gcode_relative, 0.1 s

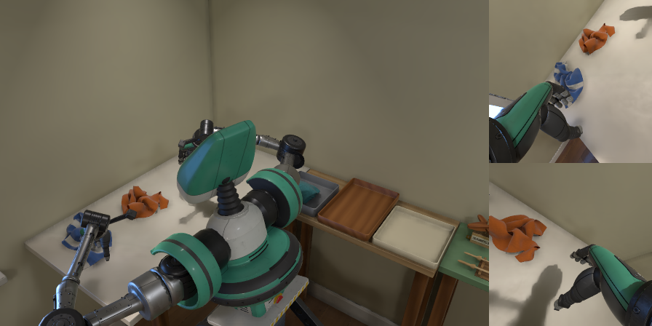R 547 -299 164, 0 -1 -100, 99 -15 0, 95, tips 15 -8 124, 21 102 126, 4 102 126, -12 102 122, -27 100 104. L 446 200 134, 0 0 -100, -91 42 0, 54, tips 15 -12 124, 21 -81 125, 4 -82 125, -13 -82 122, -28 -84 109. Base. Camera -534 752 1072, 52 -68 -51, -80 -60 0

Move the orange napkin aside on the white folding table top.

T1 G91 G1 X7.3 Y11.8 Z-0.6 A0.0 B0.0 C0.5 S89.8
T1 M100 (thumb) 0.0 4.5 0.0
T1 M100 (index) 0.0 -3.0 0.0
T1 M100 (middle) 0.0 -4.1 0.0
T1 M100 (ring) 0.0 -4.1 0.0
T1 M100 (little) 0.2 -4.3 2.0
T2 G91 G1 X0.0 Y0.0 Z0.0 A0.0 B0.0 C0.0 S54.3
